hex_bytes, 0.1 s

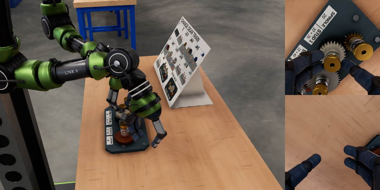R 0 536 614, 0 100 0, -79 0 61, 38, tips 0 -28 145, 12 27 146, -12 27 146. L -91 616 901, 0 100 0, 74 0 67, 28, tips 0 23 145, 12 -22 146, -12 -21 147. Base. Camera 698, -1 53 85, 100 2 0

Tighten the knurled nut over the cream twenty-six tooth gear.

800800800800800800B3B800800800800800800800800800800800800800800800D5A8007E480080081F800800827800800800800
